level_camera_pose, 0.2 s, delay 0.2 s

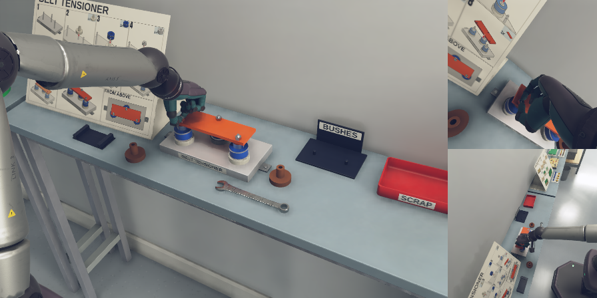R -133 683 926, -1 100 0, 45 1 89, 1, tips 18 35 106, 18 58 108, 6 43 66, -10 40 59, -21 39 53. Base. Camera 1641, -4 64 77, 100 6 0
R467671482499600500545501589001t500500500i500500500m500500500r500500500l500500500 B500500500

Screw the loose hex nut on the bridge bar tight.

R466671481500600500595501530000t501509496i502489493m500501497r500501498l500501499
